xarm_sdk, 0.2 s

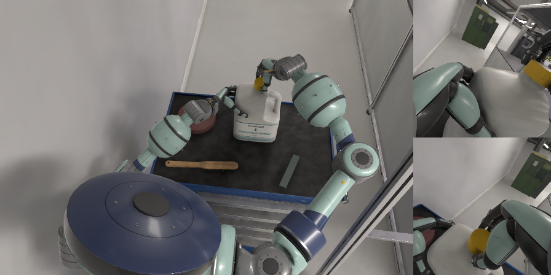R 688 -183 265, 5 23 -97, 98 18 9, 45, tips 13 17 123, 22 77 125, 3 77 125, -12 70 122. L 687 -129 163, 16 -87 -47, -98 -18 0, 96, tips 15 15 121, 21 -111 121, 4 -109 123, -12 -108 121. Camera -211 -143 1122, 60 11 -80, 14 -99 -2
right.set_servo_cartesian([688.3, -183.0, 264.8, 174.6, -12.3, 101.5])
right.set_gripper_position(397)
right.move_thumb(12.9, 16.9, 123.4)
right.move_index(21.6, 77.0, 125.5)
right.move_middle(2.9, 76.5, 125.1)
right.move_ring(-12.4, 69.9, 121.7)
left.set_servo_cartesian([687.0, -129.2, 163.0, -179.4, -62.1, -80.0])
left.set_gripper_position(850)
left.move_thumb(14.9, 15.1, 121.1)
left.move_index(21.1, -110.7, 121.3)
left.move_middle(4.4, -109.5, 123.0)
left.move_ring(-12.4, -107.8, 121.5)

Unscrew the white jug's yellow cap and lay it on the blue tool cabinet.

right.set_servo_cartesian([688.6, -181.0, 266.2, 174.4, -12.7, 82.3])
right.set_gripper_position(485)
right.move_thumb(14.6, 10.4, 123.9)
right.move_index(21.6, 84.1, 125.5)
right.move_middle(3.4, 83.1, 125.1)
right.move_ring(-12.4, 80.0, 121.7)
left.set_servo_cartesian([685.4, -131.7, 162.1, -180.4, -62.0, -79.7])
left.set_gripper_position(842)
left.move_thumb(12.7, 0.8, 123.6)
left.move_index(20.5, -92.3, 126.5)
left.move_middle(4.3, -98.0, 124.7)
left.move_ring(-11.9, -101.5, 123.1)
